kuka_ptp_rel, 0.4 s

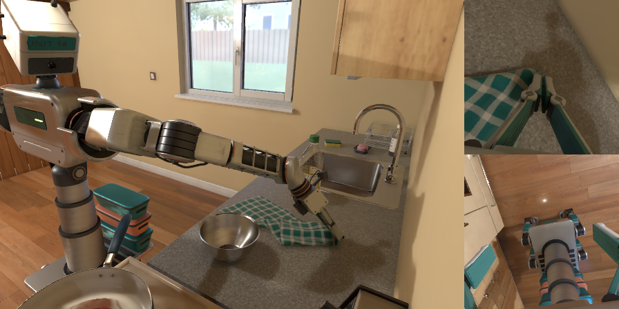R joints 123 9 -101 98 -87 97 -125, 418 18 1143, 0 0 -100, 0 -100 0, 144. L joints 136 79 72 73 100 46 -48, -246 993 958, -25 60 -76, 70 65 29, 2. Torso joints 329. Camera 565 1110 1499, -79 -50 -35, -54 84 1

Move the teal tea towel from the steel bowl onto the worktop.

R: PTP_REL {A1 0.01, A2 -0.08, A3 0.01, A4 -0.05, A5 0.01, A6 0.02, A7 0.02}
R: GRIP(144.0)
L: PTP_REL {A1 0.04, A2 0.16, A3 -0.08, A4 -0.34, A5 -0.19, A6 -0.05, A7 0.32}
L: GRIP(0.0)
